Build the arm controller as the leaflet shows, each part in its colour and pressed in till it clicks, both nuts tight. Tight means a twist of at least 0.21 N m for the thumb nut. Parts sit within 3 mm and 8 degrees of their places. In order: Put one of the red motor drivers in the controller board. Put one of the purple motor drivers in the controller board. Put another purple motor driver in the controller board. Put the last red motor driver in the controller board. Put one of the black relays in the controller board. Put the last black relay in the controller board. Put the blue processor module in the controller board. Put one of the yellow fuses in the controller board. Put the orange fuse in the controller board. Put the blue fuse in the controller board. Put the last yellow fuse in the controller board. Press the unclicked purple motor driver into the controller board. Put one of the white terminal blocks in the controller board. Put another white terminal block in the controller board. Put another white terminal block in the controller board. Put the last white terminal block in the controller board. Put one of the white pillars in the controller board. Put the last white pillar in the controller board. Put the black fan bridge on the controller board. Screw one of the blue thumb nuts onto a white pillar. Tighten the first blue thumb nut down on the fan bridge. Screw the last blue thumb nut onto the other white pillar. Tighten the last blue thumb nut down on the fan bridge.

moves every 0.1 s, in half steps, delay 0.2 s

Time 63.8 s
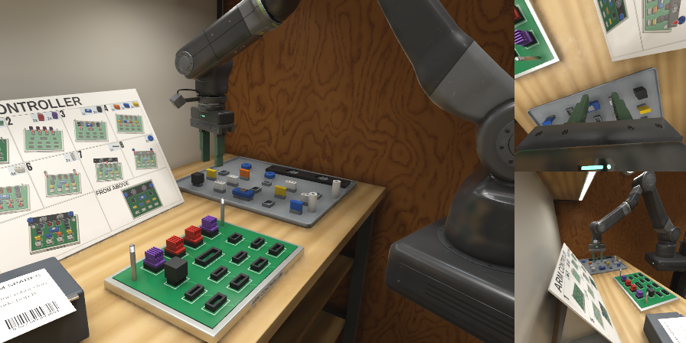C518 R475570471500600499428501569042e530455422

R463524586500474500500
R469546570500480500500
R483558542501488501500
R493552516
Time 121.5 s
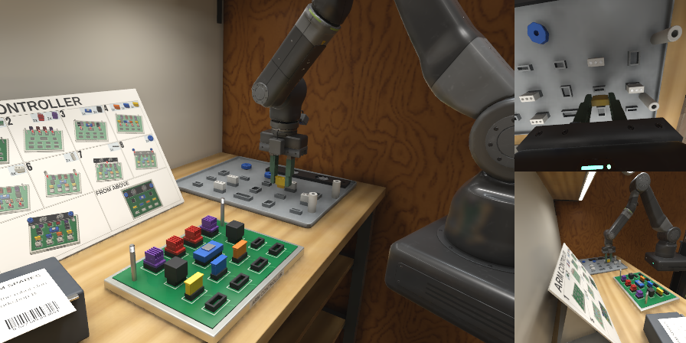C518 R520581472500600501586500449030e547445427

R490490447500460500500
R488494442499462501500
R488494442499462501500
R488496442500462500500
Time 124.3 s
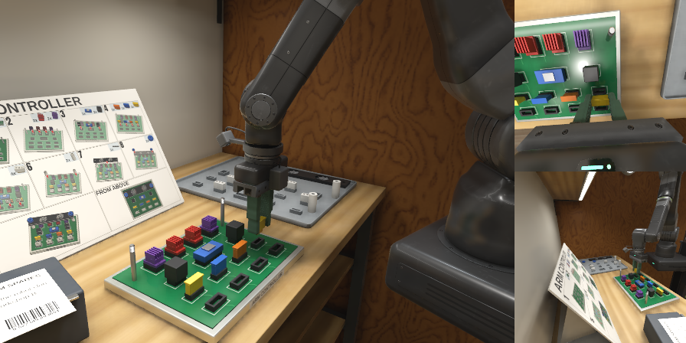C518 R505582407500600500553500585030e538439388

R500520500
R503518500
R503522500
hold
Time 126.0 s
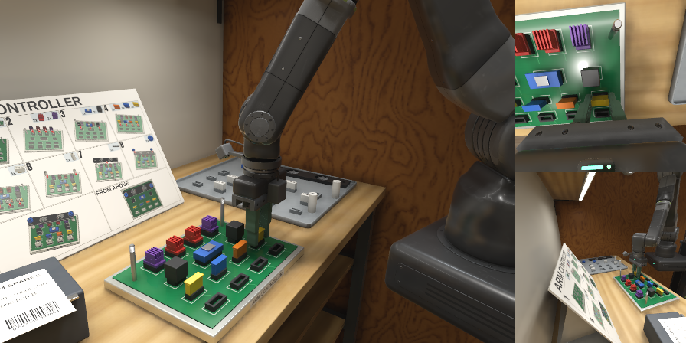C518 R505587406500600500553500585043e534443388

hold
hold
R501482501
R500464500
R486450500
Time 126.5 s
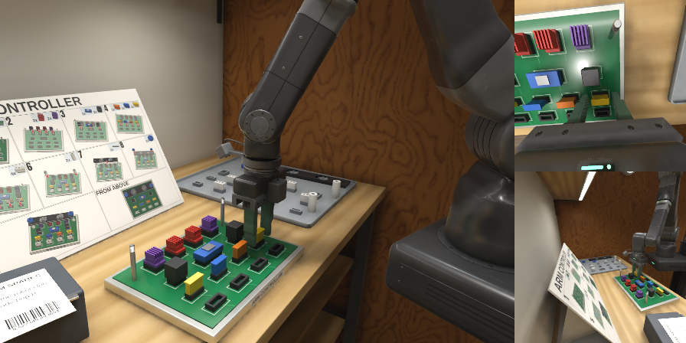C518 R505585406500600500553500585043e535442388

R468448505500500500460
R445462520500500500460
R426480535500500500460
R421492540500500500471
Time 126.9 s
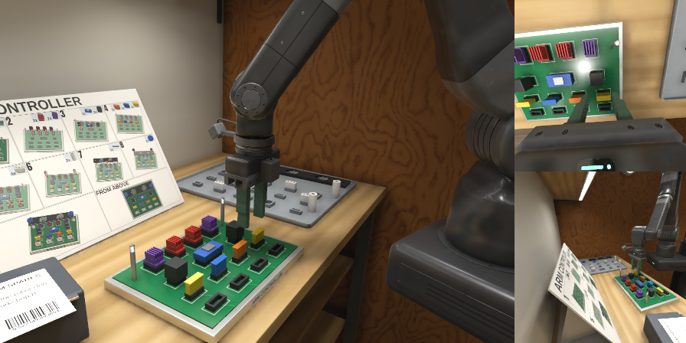C518 R498576408500600500553500585029e540438388

R425498539
R450510527
R475522515
R493518504
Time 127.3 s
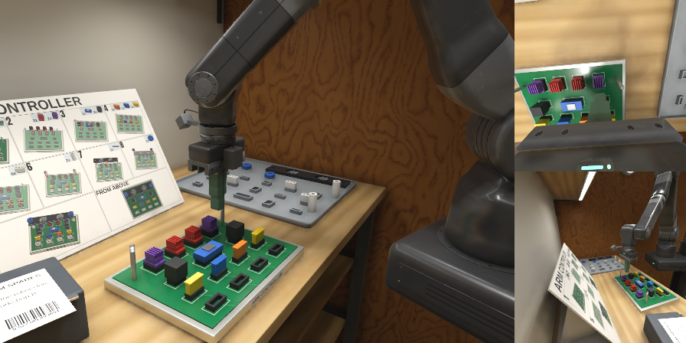C518 R483577415500600500553500585000e533443392

R499506501
hold
R503498500
hold
hold
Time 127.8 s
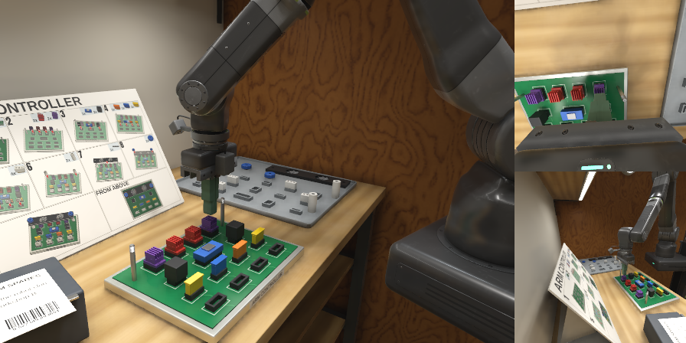C518 R482579416500600500553500585000e531445393

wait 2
R504498498
hold
R503498500
hold
R503502500
R503510500
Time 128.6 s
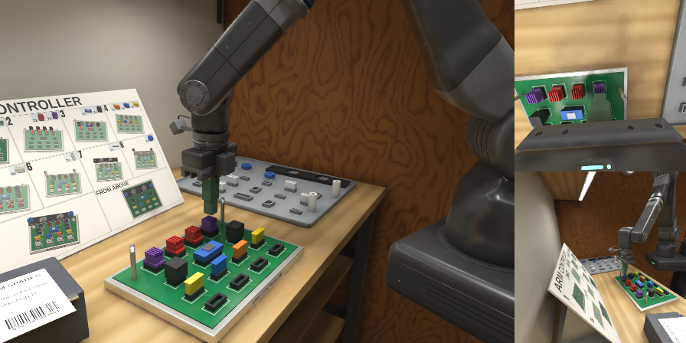C518 R482579416500600500553500585000e531445392

R503514500
R503516500
R503516500
R503516500
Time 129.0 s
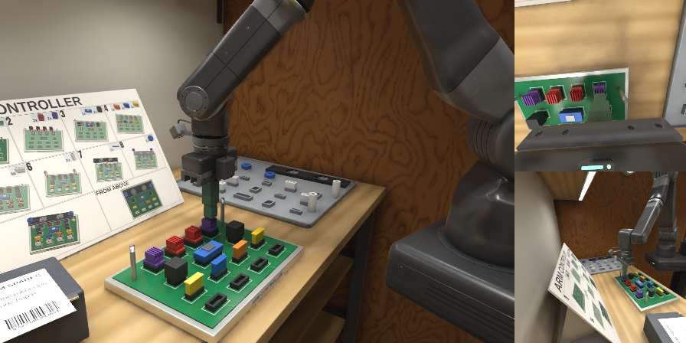C518 R482582416500600500553500585000e529447393

R503518500
hold
R503512500
R503504500
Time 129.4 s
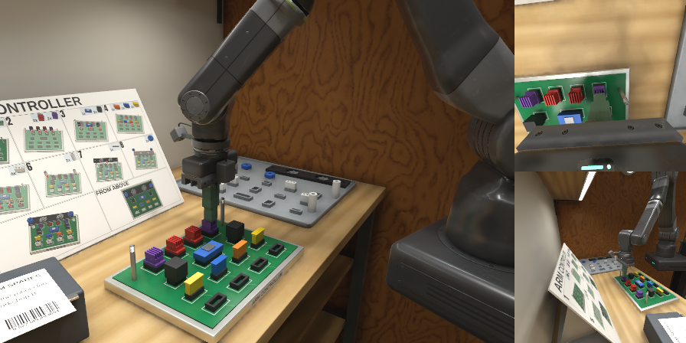C518 R482583416500600500553500585000e528447393

R503502500
hold
hold
R503476500
R504452504
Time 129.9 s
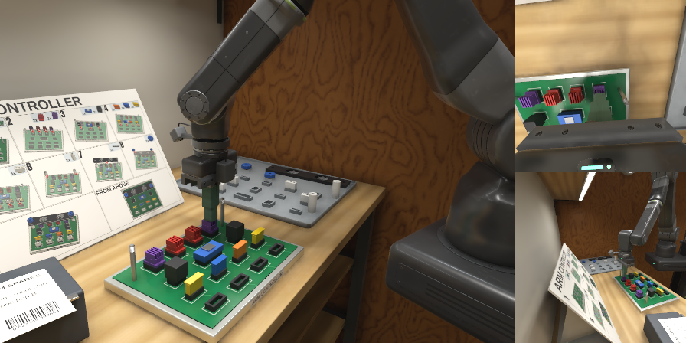C518 R482583416500600500553500585000e529447393

R515432514500504500500
R525432526500512500540
R528450532500522500540
R529476533500532500540
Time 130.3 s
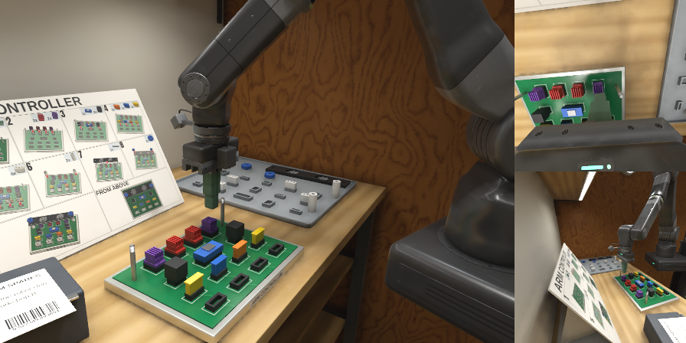C518 R484572418500600500555500583000e538440393

R531492534500536500540
R535498539500538500529
R538502541500538500500
R538506544501538499500
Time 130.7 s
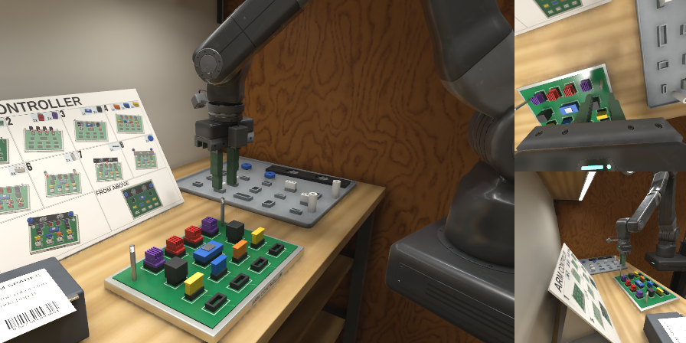C518 R490568425500600500573500568046e542438397

R535508547501538499500
R531508549500538500500
R527508547500538500500
R523508549500536500500
